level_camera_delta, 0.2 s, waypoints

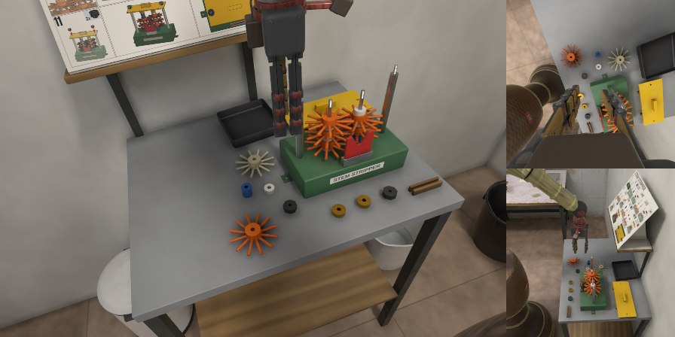R 20 312 435, 1 100 0, -8 0 100, 47. Base. Camera 545, -8 71 70, 99 11 0

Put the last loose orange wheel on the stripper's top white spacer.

R467535466499492501500 B500500500
